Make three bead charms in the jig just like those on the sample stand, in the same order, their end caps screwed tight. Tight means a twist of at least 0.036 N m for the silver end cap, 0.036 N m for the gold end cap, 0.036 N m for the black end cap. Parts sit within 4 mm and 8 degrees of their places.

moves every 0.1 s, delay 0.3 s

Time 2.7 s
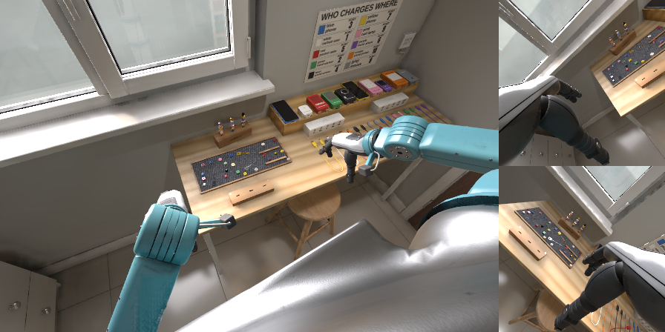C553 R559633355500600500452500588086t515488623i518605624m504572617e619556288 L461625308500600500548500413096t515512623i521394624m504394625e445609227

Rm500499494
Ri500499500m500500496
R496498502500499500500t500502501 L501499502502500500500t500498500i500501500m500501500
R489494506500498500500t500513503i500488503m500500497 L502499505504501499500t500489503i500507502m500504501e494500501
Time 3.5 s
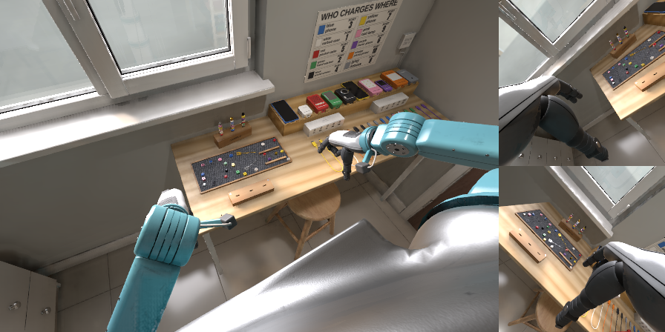C553 R556632357500600500450500587062t515494625i516598626m506544574e618555290 L462624309501600504548503412094t515507625i521398625m504396626e444609227

R478488510500496500500t500503500i500495500 L506496510508501497500i500509499m500510500e496500499
R476488510500496501500t500503499i500495497 L507496511509501497500t500494499i500509500
R470484512500495501500t500503497i500495496 L507494513511502497500t500491500i500504500m500509500
R465482513500494500500t500506493i500492488 L507494515512503496500t500490500i500507500m500508500
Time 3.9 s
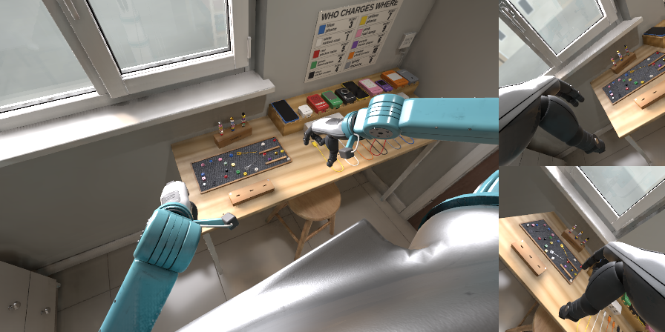C553 R547627357501600500445500584053t515501625i515594625m506544574e615550298 L465623311505599516545512412077t515499626i521408626m504406626e439610224

R463480514500494500500t500510487i501490485 L507494515512503496500t500490500i500511500m500512500
R464480515500494500500t500511485i501490488 L507494516512502496500t500491500i500511500m500512500
R465480515501494500500t501512489i501492494 L507495517512502496500t500491500i500512500m500513500
R466481516501494501500t501511494i501490498 L508495517513502497500t500490500i500513500m500513500
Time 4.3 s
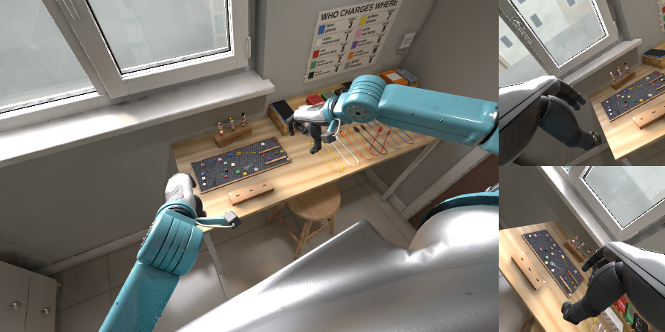C553 R533620362500600500439501579041t516507620i515582617m506544574e609561302 L469620318511594532543525413055t515488625i521417626m504418626e438610224

R466481516500494501500t501509498i501495500 L508495516513502497500t500490500i500513500m500513500
R469483515500494500500t501509499i501495500 L507494513512502496500t500496500i500506500m500506500
R477485511500495500500t501507500i501495500 L505495511509502497500t500495499i500507499m500506499
R486490507 L503497507506502498500t500494499i500506499m500506499
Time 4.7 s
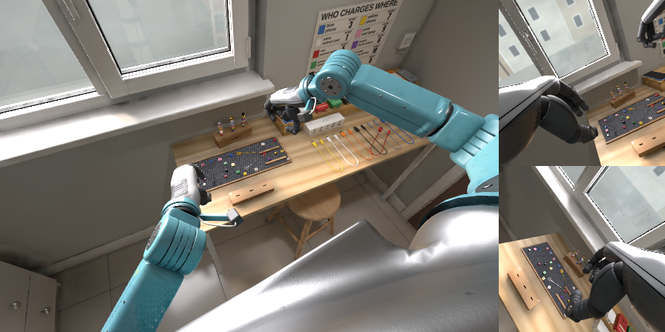C553 R519612369500600500432500573020t517522607i517570608m506544574e597571310 L472618325516586547542537417028t515477625i521433626m504434626e438610223

R495495503501499500500t500499500i500495500 Lt500495500i500506500
R499499501t500499500i500497500 L501500501t500496500
Rt500501500 Lt500496500
Rt500500499i500498499 Lt500495500
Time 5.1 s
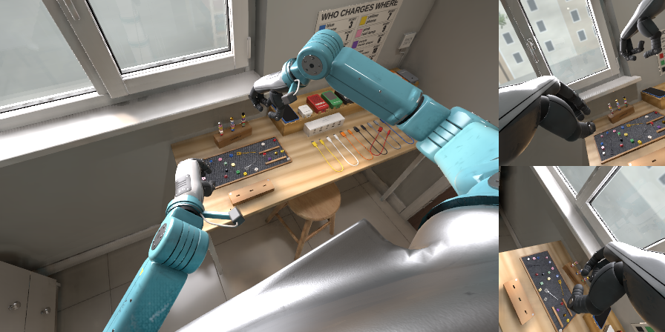C553 R510607373500600499428501569010t518530606i518565608m506544574e586574316 L475616329521580556542545421012t515470624i521442625m504443625e438610223

Rt500501500i500499500 Lt500495500
R500502499t500502499i500498499 L500501500t500495499i500504499m500501500
R501505499t501506498i501494498m500500497e501506499 L499504500t501490496i500507497m500503499e498505501
R501510499t500501500i500501500m500500501e501512500 L499510500t499499500i500499500m500499500e498511502
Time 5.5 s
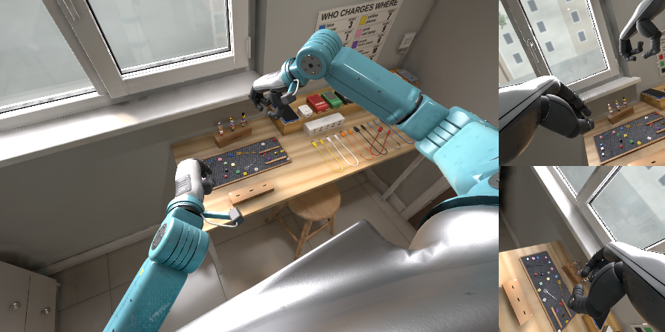C553 R510607373500600500428500569009t517529606i518562607m506544574e586574317 L475616330521580557542545421005t516465624i521445626m504445625e438610223

R500516500m500500501e500517501 L499515500t499502501e499517501
R500520500499500500500e500520501 L500519501m500498501e500520501
R500524500e500523501 L500523500e500522500
R500527500e501524500 L500527500e501523499
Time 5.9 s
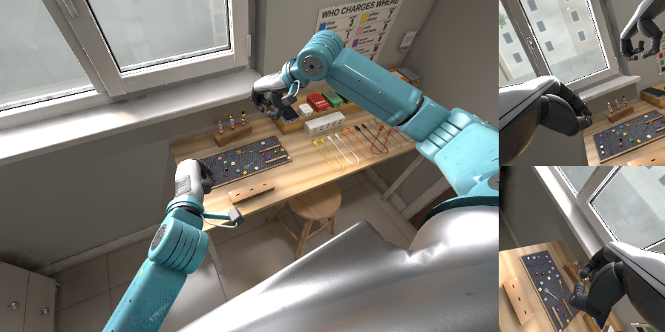C553 R511607373500600500428500569003t518533605i518559606m506544572e586574316 L474616329521580556542545421000t516459623i521448624m504446624e437610223

R500526500e501524500 L500526500e501523499
R500524500e501523500 L500525500e500523500
R500523500e501522501 L500523500e500523501
R500522500e501522501 L500522500e500523501
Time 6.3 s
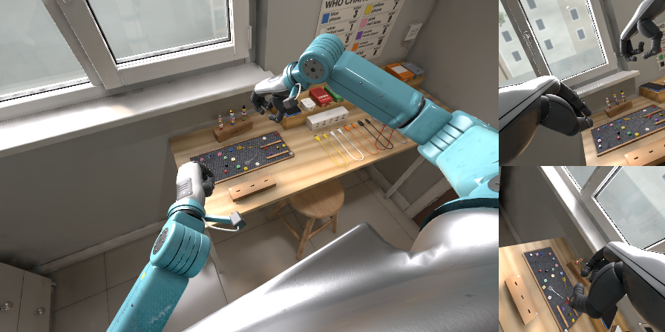C553 R509608373500600499426501568007t517532606i518563607m506544574e585573318 L473617329520580557543545422002t515462624i521445625m504444625e438609221

R500522500e501522501 L500522500e500523501
R500523500e501522502 L500522500e500523501
R500522500e501522502 L500522500e500523501
R500522500e501522502 L500522500e500523501
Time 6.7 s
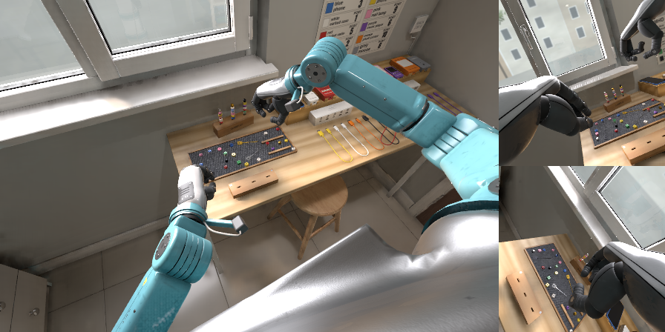C553 R512609373500600499427500569007t517531606i518563607m506544574e589575318 L476618330521580557542545421002t515462624i521445625m504444625e440611223

R500521500e501521502 L500522500e500523501
R500522500e501522502 L500522500e500523501
R500523501e501522502 L500523500e500523501
R500522500e501521502 L500522500e500523501
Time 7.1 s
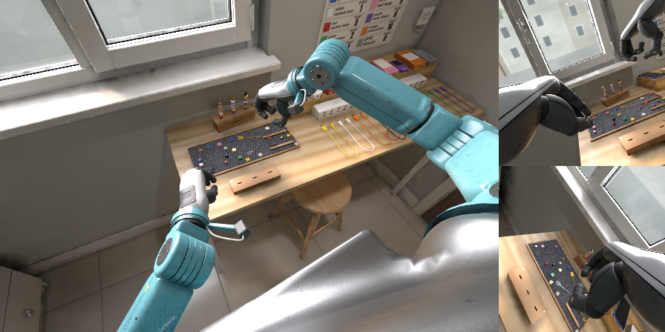C554 R518612366500600500427500568007t517531606i518563607m506544574e596577312 L483620322520580557543545422002t515462624i521445625m504444625e447613215

R500522500e501521502 L500522500e500523501
R500523500e501521502 L500522500e500523501
R500521500e501521503 L500521500e500523502
R500521500e501521503 L500522500e500523501
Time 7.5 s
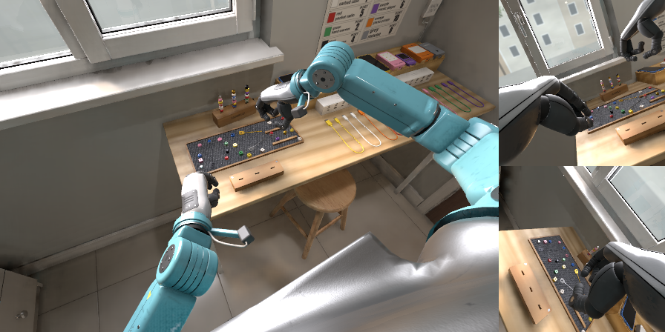C553 R515608367500600500427500568007t517531606i518563607m506544574e593573314 L479617323520580557543545422002t515462624i521445625m504444625e444610216

R500521500e501520503 L500522500e500523501
R500522500e502520503 L500522500e500523501
R500521500e502520503 L500521500e500523501
R500522500e502520503 L500521500e500523501
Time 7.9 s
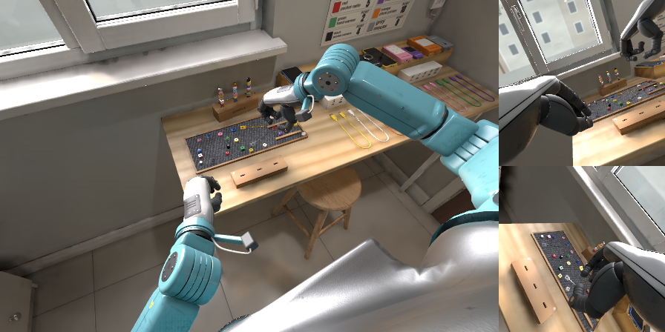C553 R518609363500600500427501568007t517531606i518563607m506544574e597574310 L482617319520580557543545422002t515462624i521445625m504444625e447612212

R500521500e502520503 L500521500e500523501
R500521500e502520503 L500521500e500523501
R500518500e502518504 L500518500e500523502
R500514500e502516504 L500514500e500521503
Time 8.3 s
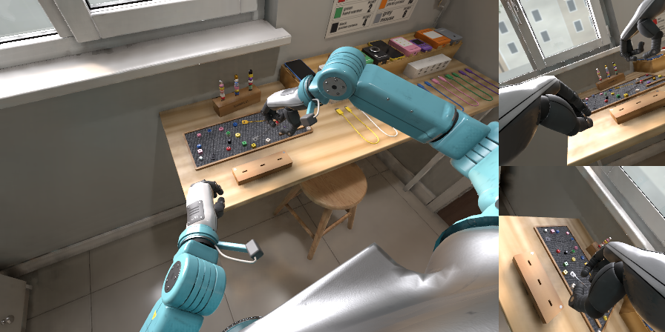C553 R519608361500600500427500568007t517531606i518563607m506544574e599573310 L484617318521580557543545421002t515462624i521445625m504444625e447612211

R500509500e502510503 L500509500e500515503
hold
hold
hold
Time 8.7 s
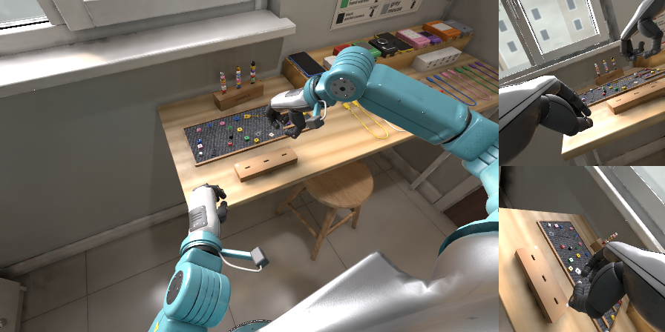C553 R523607356500600499427500568007t517531606i518563607m506544574e603572306 L487616313521580557543545421002t515462624i521445625m504444625e451613207

R500502500500500500500 L500502500
hold
hold
R500500499
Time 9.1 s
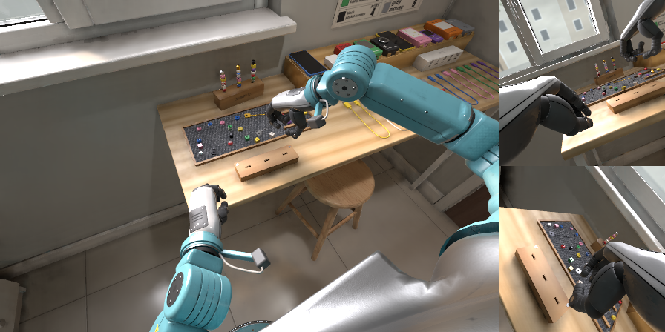C554 R521608353500600500428500569007t517531606i518563607m506544574e601573303 L485616310521580557542545421002t515462624i521445625m504444625e447614205

R498500498 L498501498 B501498500
R497501496 L497501495 B502495500
R496501495 L497501495 B503494500
R498501496 L498500497 B502495500
R498500498
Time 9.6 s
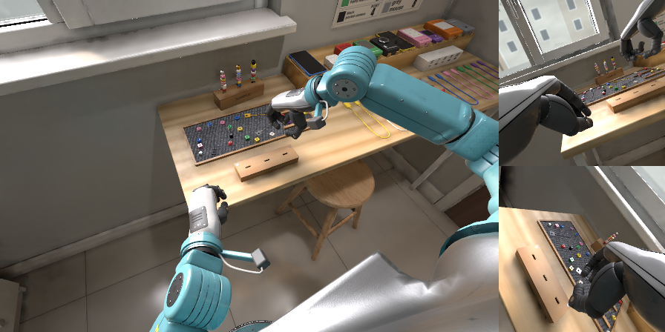C554 R521608353500600500428500569007t517531606i518563607m506544574e601573303 L485617310521580557542545421002t515462624i521445625m504444625e447614205

L499500499
hold
hold
hold
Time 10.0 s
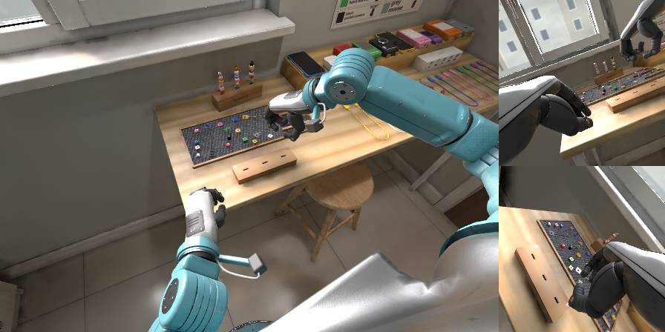C553 R519607352500600500427500568007t517531606i518563607m506544574e601572304 L483615309521580557543545421002t515462624i521445625m504444625e447613203

R498503507 L498501505
R496506515 L496501512
R494510525t500502499i500498499m500500499 L492500521
R493512531500499500500t500501500i500499500m500500501 L490500527
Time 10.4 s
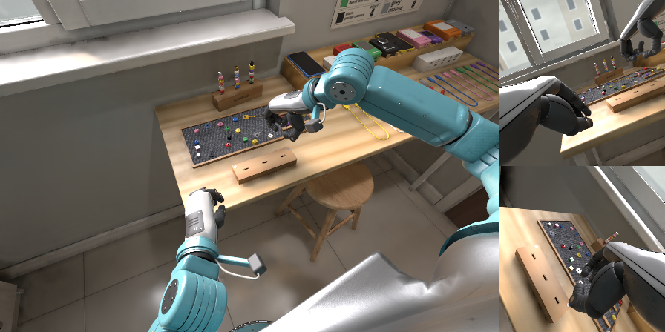C553 R519607352500600500427500568007t517531606i518563607m506544574e601573304 L483615308521580557543545421002t515462624i521445625m504444625e447613203

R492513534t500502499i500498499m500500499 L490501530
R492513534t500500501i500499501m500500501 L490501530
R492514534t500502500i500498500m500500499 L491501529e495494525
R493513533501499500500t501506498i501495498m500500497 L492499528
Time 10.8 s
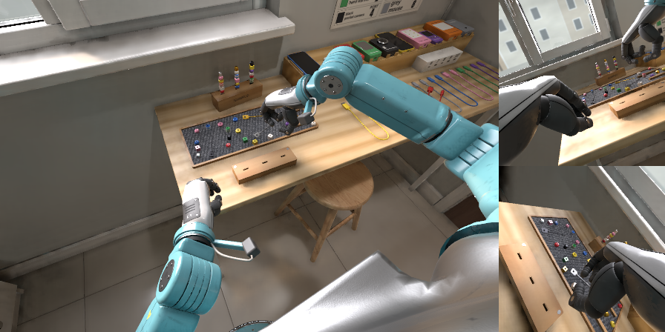C553 R517610361500600499427501568005t517532606i518562607m506544574e594576307 L481616316520580557543545421002t515462624i521445625m504444625e446613209

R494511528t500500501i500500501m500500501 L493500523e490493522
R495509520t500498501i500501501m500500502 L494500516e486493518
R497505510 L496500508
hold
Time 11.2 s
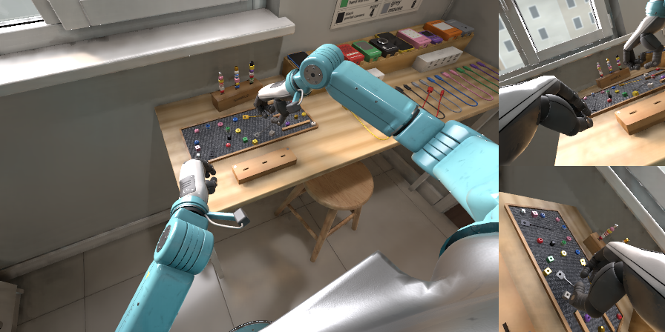C553 R513616375500600499426501567002t518535605i518560607m506543573e584579312 L477616329521580557543545421002t515462624i521445625m504444625e445610219

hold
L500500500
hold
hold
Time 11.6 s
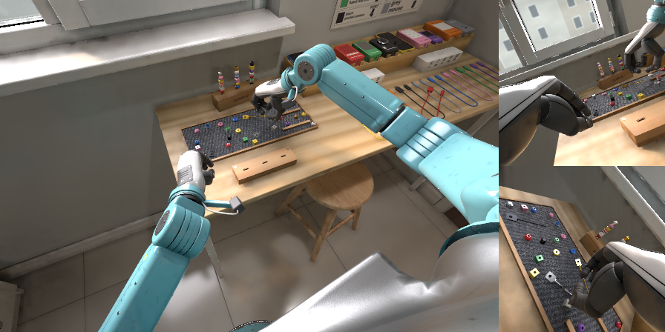C553 R512618381500600500425500567004t518533606i518561608m506543574e580579314 L475616333521580557543545421002t515462624i521445625m504444625e441608224

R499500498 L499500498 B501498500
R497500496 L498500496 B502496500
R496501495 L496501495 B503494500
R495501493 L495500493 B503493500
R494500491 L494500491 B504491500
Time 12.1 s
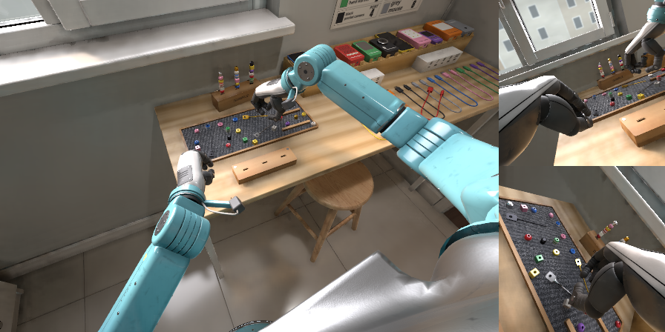C553 R512618381500600500426500567004t518533606i518561608m506543574e580579314 L475616333521580557543545422002t515462624i521445625m504444625e441609224

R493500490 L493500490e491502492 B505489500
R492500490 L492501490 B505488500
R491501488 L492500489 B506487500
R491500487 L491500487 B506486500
